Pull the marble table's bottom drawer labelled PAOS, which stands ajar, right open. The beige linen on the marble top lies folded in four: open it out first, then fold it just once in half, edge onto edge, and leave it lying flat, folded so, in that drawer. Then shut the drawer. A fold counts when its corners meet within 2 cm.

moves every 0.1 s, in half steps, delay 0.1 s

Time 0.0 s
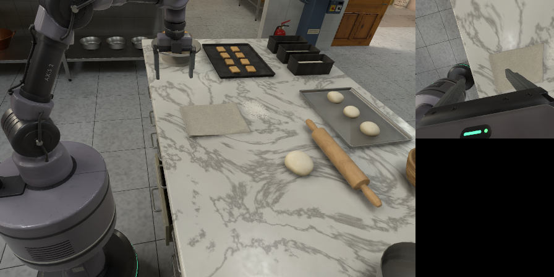C541 R479619471500600500597500525110e421547417

hold
R491504502501500498500
R476510504501500496500
R450520507502500492500
R427530509503500490500
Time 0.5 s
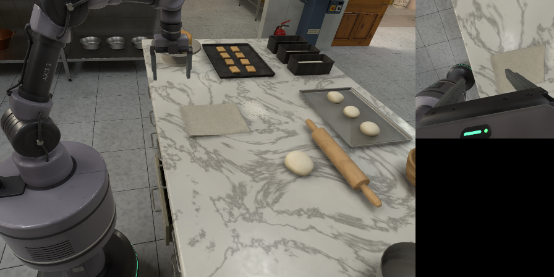C541 R475621472502600501597498525110e418546416

R412534511503500488500
R407536514504500487500
R407538514504500487500
R408542512504500487500
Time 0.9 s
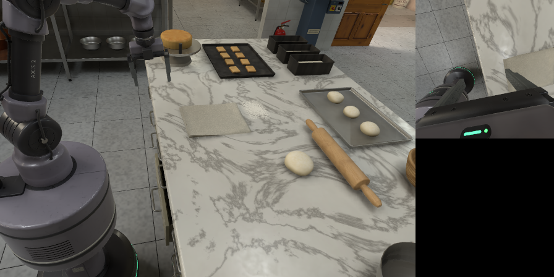C541 R459628474511599503596488525110e406541410

R412550511504500487500
R418560511506500487500
R433574508506498487500
R448586506504498485500
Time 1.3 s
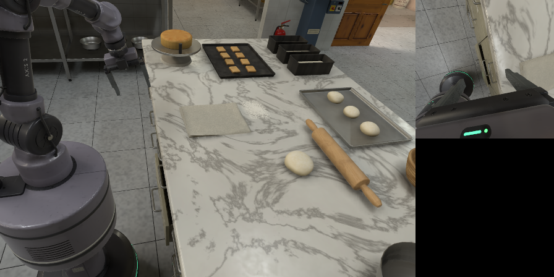C541 R438641477525597506594475524110e397539406

R463594504504500485500
R479600502506500485500
R489604501506500487500
R494606500504498487500
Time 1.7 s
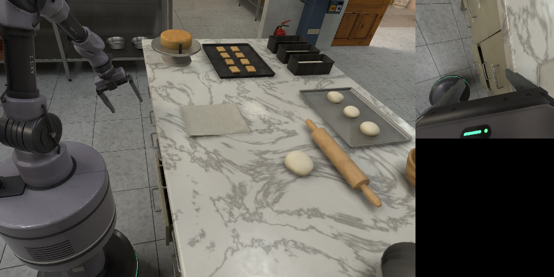C541 R431662477537593509590462523110e396541415

R496606499504498487500
R499604498506500487500
R501604496505500489500
R502606494505498489490
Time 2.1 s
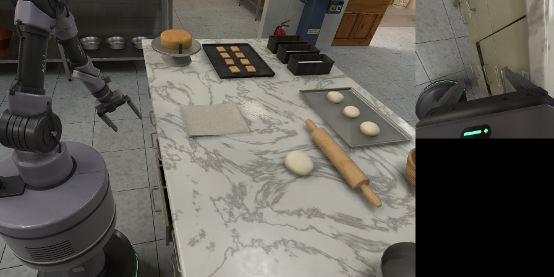C541 R430682477545589511586454522110e396550435

R505604491505498489500
R507604490505498491477
R510604486504498495500
R513604483504500495485
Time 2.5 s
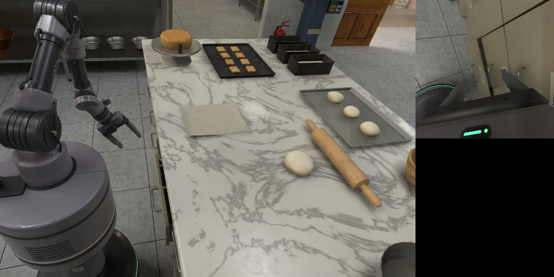C541 R431708474552585513582447522087e395569456

R516604480
R516604480502498499487
R517602478502498499500
R517602476502498499488
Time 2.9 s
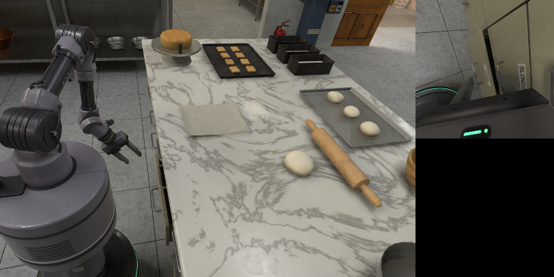C541 R434728470554583513581445521061e398592469

R517604476
R519604476501500498488
R517602476
R517600478502500499495
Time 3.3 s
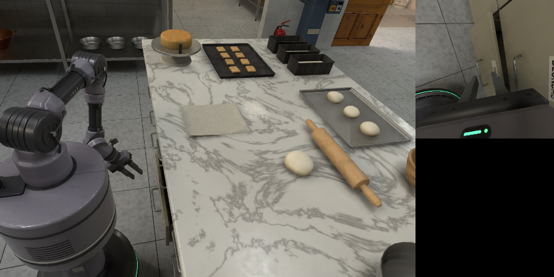C541 R437753464555583513580444521037e402617474

R516582481
R510556486
R506532493
hold
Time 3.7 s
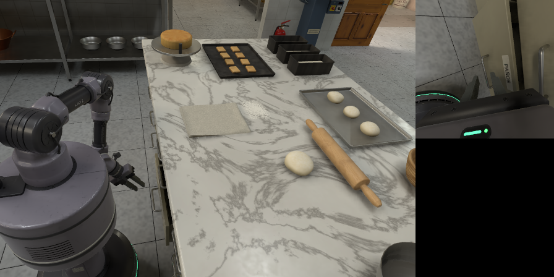C541 R440768460555582514579443521032e406636473

hold
R502502501
R510514503
R521530506
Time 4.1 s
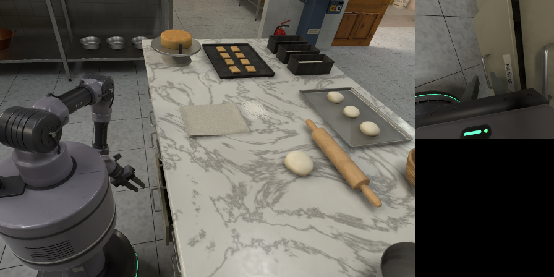C541 R440770460555582514580443521032e407638473

R537556508
R549574511
R549570511
R540558511
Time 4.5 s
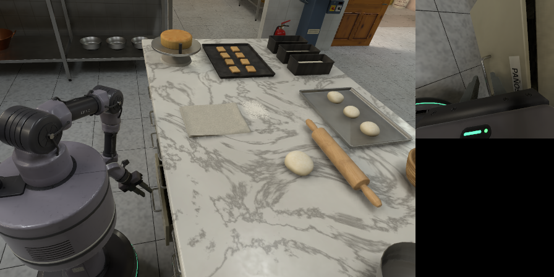C541 R449783462555582514579443521032e415647468

R531544509
R521532506
R512518503
hold
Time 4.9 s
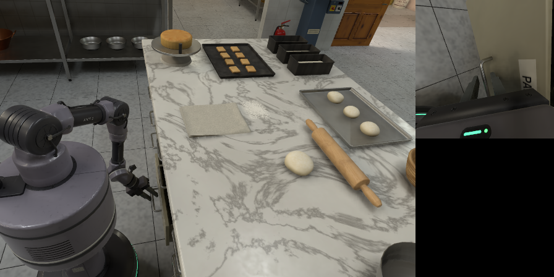C541 R455792464555582514579443521032e420657463

hold
R500500500500500500468
R500500500
hold
hold
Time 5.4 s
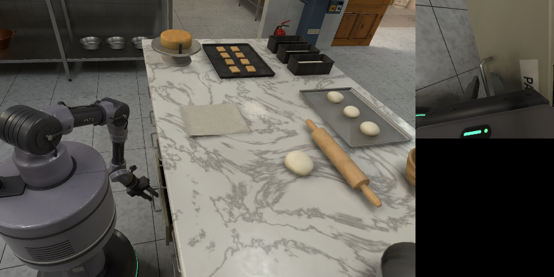C541 R455792464555582514580443521024e421657462

hold
hold
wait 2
R487500496
R467500491
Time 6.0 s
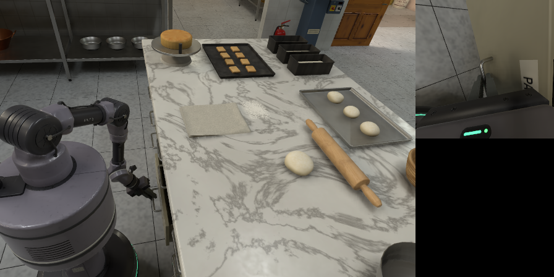C541 R455792464555582514579443521010e421657462

R442500484
R424500481
R413500478
R409500477
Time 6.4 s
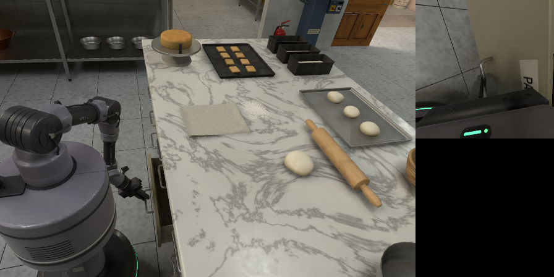C541 R444792461556582514579442521010e409658466

R409500477
R409500477
R407500476
R407500476
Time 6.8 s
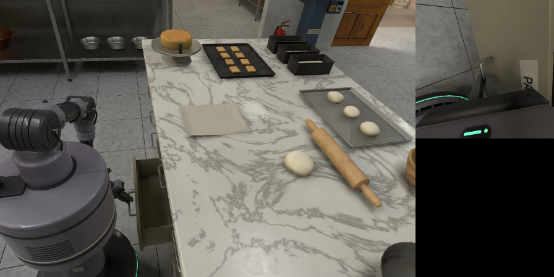C541 R427792456556582514579442521010e384660467

R409500477
R409500477
R419500479
R432502483
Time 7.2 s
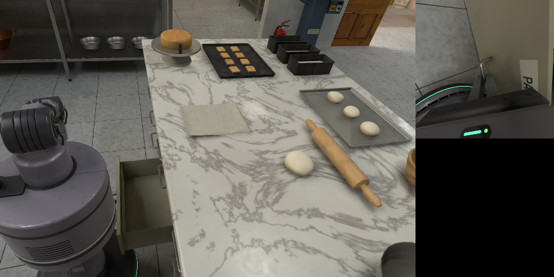C541 R404792450556581514579442521010e357660460

R451502489
R465502492
R474502495
R478502496
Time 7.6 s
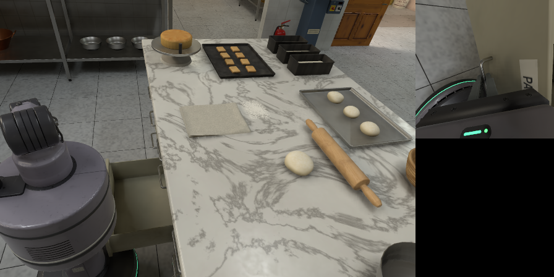C541 R393792447556582514579442521010e344659452

hold
R494502498
hold
hold
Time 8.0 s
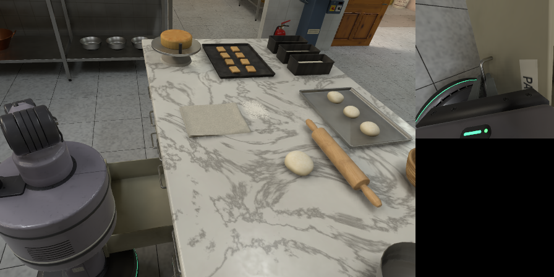C541 R390792447556582514579443521010e341659451

R500502500502500501524
hold
hold
hold
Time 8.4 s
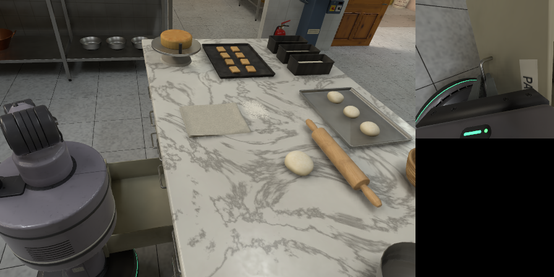C541 R390792447556582514579442521010e341659450

hold
R498500501
R498496501
R490486497
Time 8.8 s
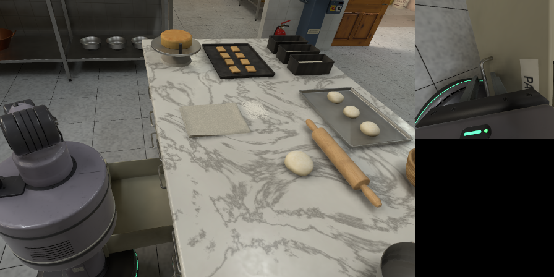C541 R390792447556582514579442521034e341659450

R481470495
R466444495
R463420498
R487400511
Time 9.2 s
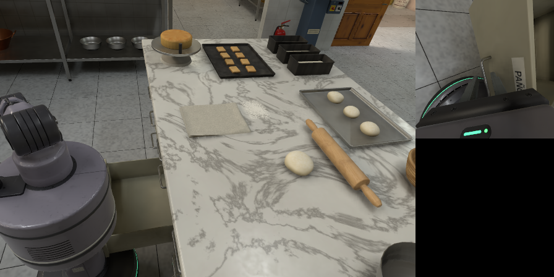C541 R384783446555582515579443521034e335652449

R513390527
R535388539498500501500
R544390543
R547390546
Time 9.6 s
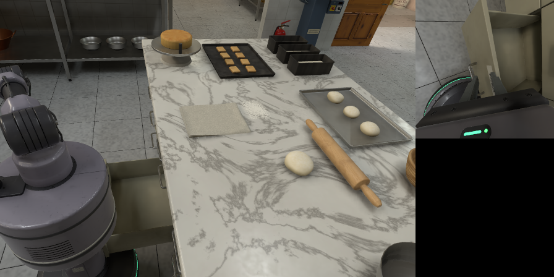C541 R387759452553583514581445522034e337628457

R547390546501502498500
R550390545
R550390545501500498500
R549388541500500500500
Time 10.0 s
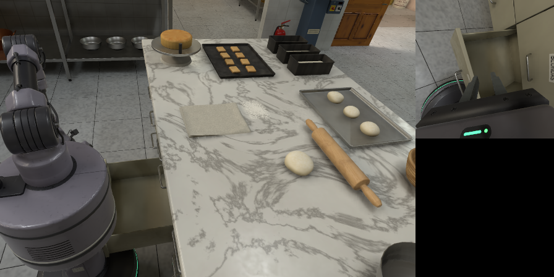C541 R397735462552584514581446522034e354603465

R548386538499502502508
R547386532499502504500
R546386527498500506522
R546384521498500508500
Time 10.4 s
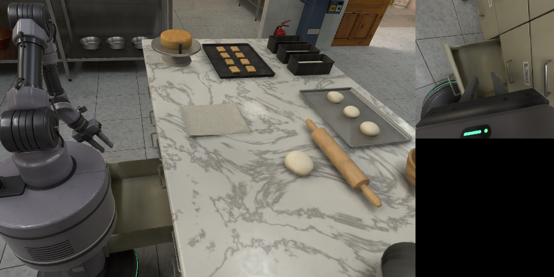C541 R407710469548587513584450522046e372575459

R544382514495500509513
R542382512495502511500
R543384510494502513514
R543382508494502513500
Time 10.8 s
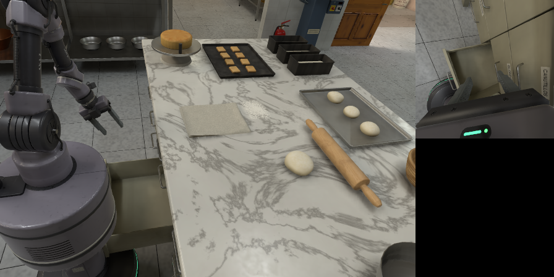C541 R415688472541590511587457523069e388551437

R542382507496502513513
R544384506496500515500
R549386503494500515514
R562392501494500515500
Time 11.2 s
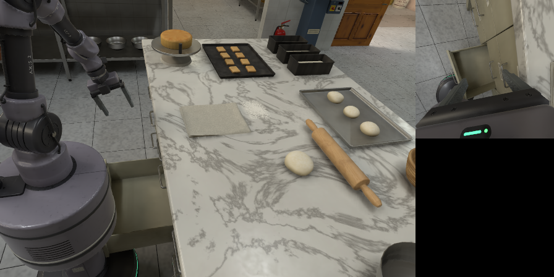C541 R425659474529595509592470524106e394540413

R576404496494502515500
R592420490494502513500
R606436486495500511500
R616454480495500509500
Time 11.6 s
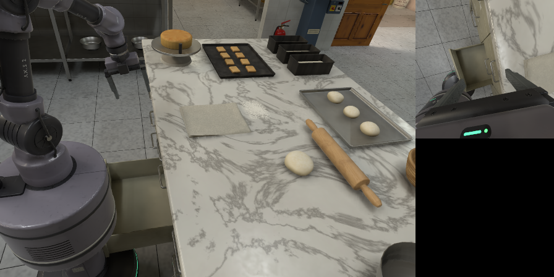C541 R443640472517598506595482525110e397538404

R621468475496502507500
R623476474496502505500
R625478475496500505500
R625480475496500505500
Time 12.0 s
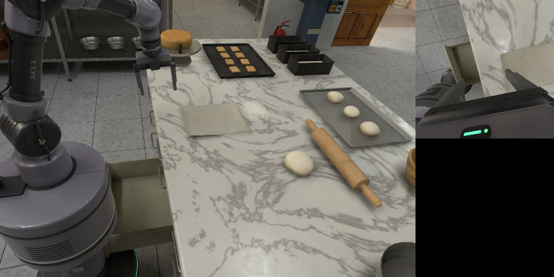C541 R468633467510599503596489525110e408541409

R625480475496500505500
R626480473496500505500
R624482472498500506500
R619482475499502504500
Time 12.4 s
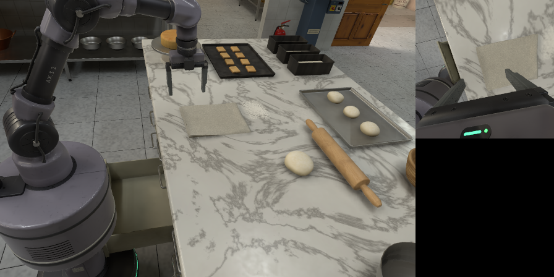C541 R495628462504600501597496526110e425548415

R610484477499502504500
R583488484499500504500
R553494488
R524498494
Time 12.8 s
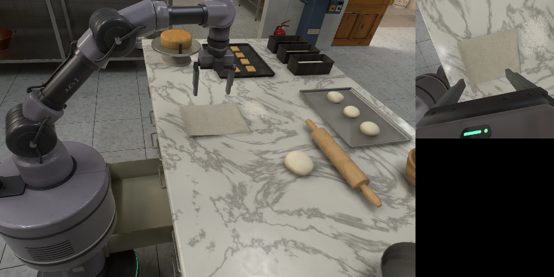C541 R515625458499600500597501525110e445563419

R509500498
R504500499
hold
R502502501
R504514501
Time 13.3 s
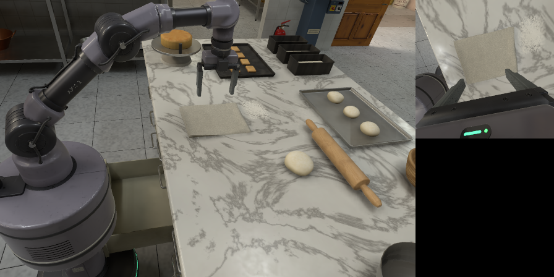C541 R517624457500600500597500526110e447566420

R508532502
R515560504
R521582506
R524594504
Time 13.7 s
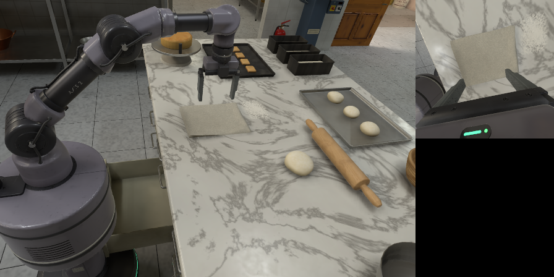C541 R518630458500600500597500526110e449568420

R520594503
R512586503
R505574504
R502550501
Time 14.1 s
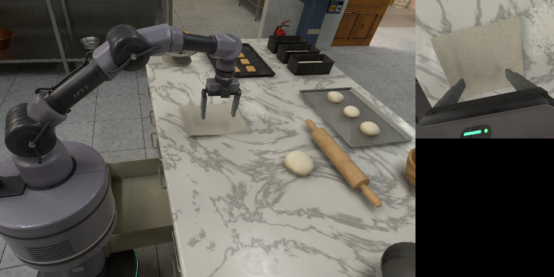C541 R523652459499600500597501525110e453574422

R500528500
R500510500
hold
hold
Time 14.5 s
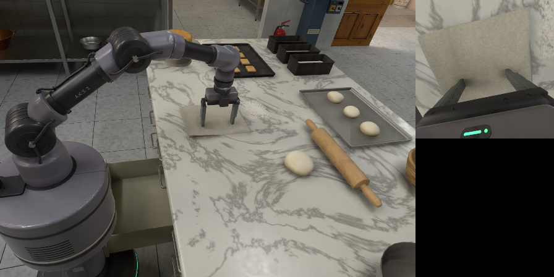C541 R523659459500600500597500525110e454575422

R500502500
R500504500
hold
R500504500
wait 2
R502504501498510499500
R503504503498522499500
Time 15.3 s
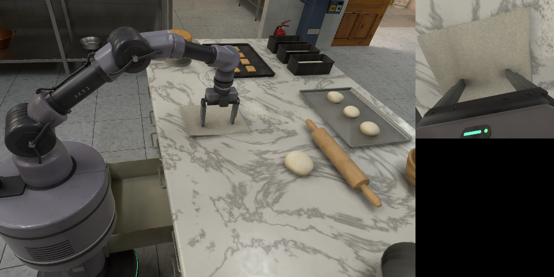C541 R523659459500600500597500525110e454575422

R505504504500538500500
R507504504500552500500
R509504507500560500500
R509504507500562500500
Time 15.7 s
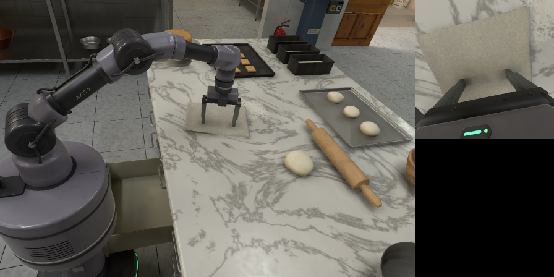C541 R524659460500600500600500493110e455576423

R509504507500562500500
R509504505500564500500
R509504507500564500500
R509504507500564500500
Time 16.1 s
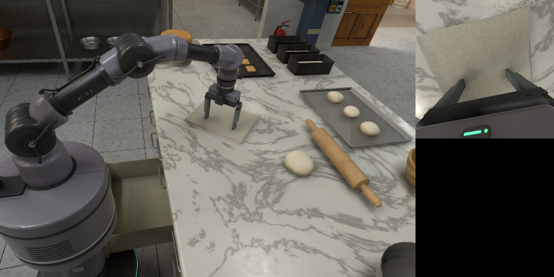C541 R526659461500600500586500448110e456579424

R509504507500564500500
R509504505500562500500
R509504505500560500500
R509504505501558498500
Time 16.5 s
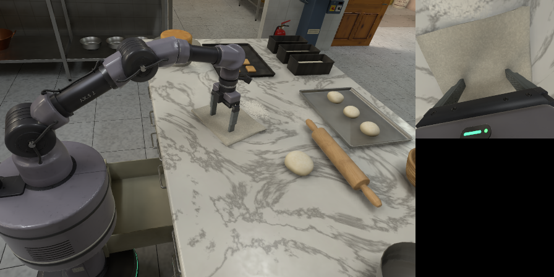C541 R527659462500600500557500418110e458583425

R505504504501546498500
R503504503500530500500
hold
R502504501500504500500
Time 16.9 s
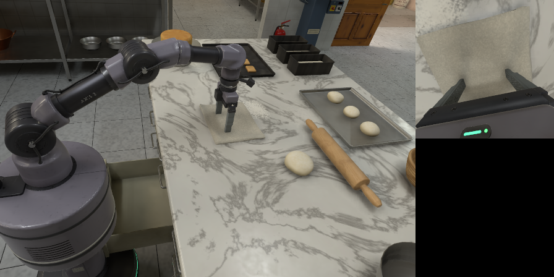C541 R528659463500600500527500404110e459584426

hold
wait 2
R500490500
R500474500500500500497
R497454503500494500500
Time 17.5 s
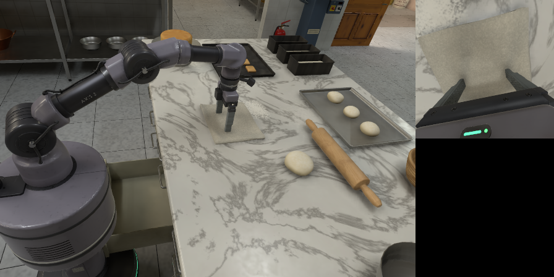C541 R529659463500600500526500403110e459584425

R491444510501482502483
R480462521501456504500
R468486533501432504469
R463496537503420505500
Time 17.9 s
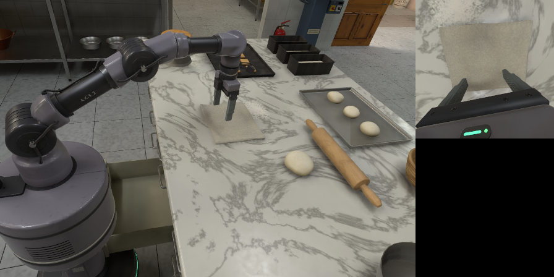C541 R526649466499600501548501412085e458583426

R463498537503418505486
R463498537503420505500
R461500537503420505486
R463500537503420505500
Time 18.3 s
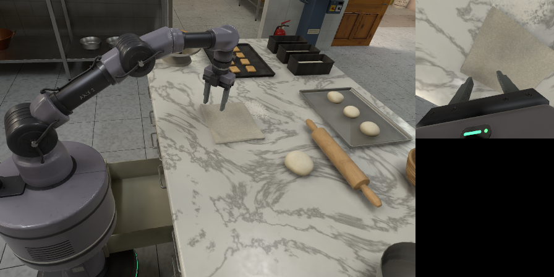C541 R517648474495600501590505456055e454582430

R463500535503420505488
R466506534503426505500
R471516529501436504500
R483538518501460502500
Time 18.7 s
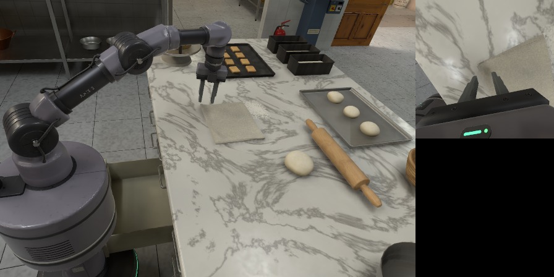C541 R510649482492600498599508513038e452583435

R494554507
R498544499500498500500
R500526500500500500500
R500510500
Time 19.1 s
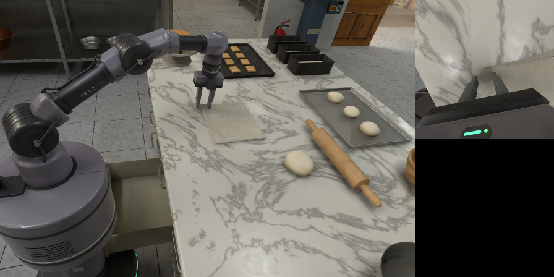C541 R508658484491600497596509525038e451584436

R500504500500500500490
hold
hold
hold
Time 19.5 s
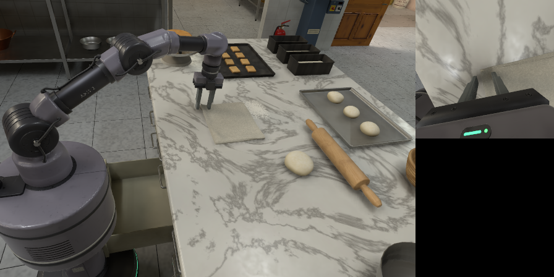C541 R508659483492600498596509526038e451584436

hold
hold
R500502500500500500491
hold
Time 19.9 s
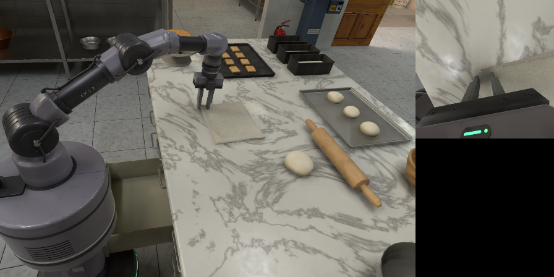C541 R508659484492600498596509526020e451584436

hold
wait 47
R500502500499500502490
hold
hold
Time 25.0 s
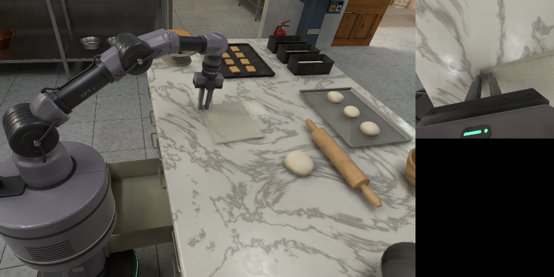C541 R508659484491600498596509526019e451584437

hold
R500502500500500500495
R500502500500500500495
hold
